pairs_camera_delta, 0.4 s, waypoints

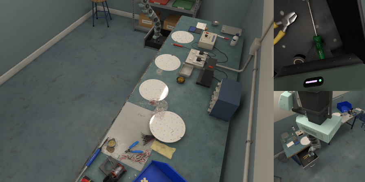R 251 -612 2398, 0 65 76, -65 58 -49, 27. Base. Camera 1939, 0 -65 -76

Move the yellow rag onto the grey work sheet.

position x=+0 y=-2 z=-3 rotation rx=+0.1 ry=+0.0 rz=+0.0 grip=+16 | base forward=+0 left=+0 turn_left=+0.0
